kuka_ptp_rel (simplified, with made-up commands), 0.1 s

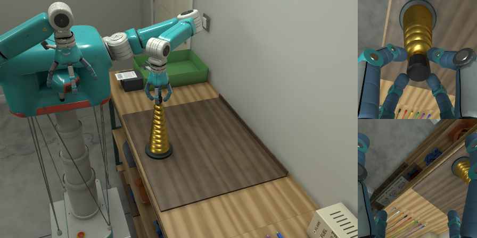R joints 112 16 -50 74 106 -115 0, 352 51 450, 0 0 -100, 0 100 0, 126, tips 0 -73 123, 72 0 123, 0 72 123, -72 0 123. L joints 87 102 -72 134 -69 87 -156, 302 364 289, 0 0 -100, -89 45 0, 36, tips 0 25 123, 24 0 123, 0 -25 123, -25 0 123. Torso joints 533. Base. Camera 1346 36 998, -75 30 -60, 35 94 3

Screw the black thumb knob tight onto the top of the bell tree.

L: PTP_REL {A1 -0.19, A2 -0.06, A3 0.29, A4 0.03, A5 -0.09, A6 0.23, A7 12.04}
L: GRIP(35.6)
